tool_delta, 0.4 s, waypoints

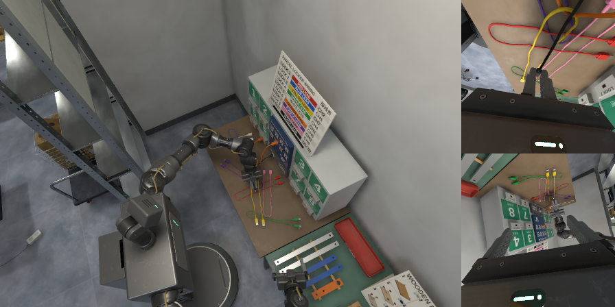R 114 1324 204, -4 57 82, -100 0 -4, 110. L -16 1545 659, 11 91 -39, 97 -2 23, 11. Base. Camera 1643, -9 86 49, 100 10 0

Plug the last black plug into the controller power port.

R500500500 L488505473474487449489 B500500500
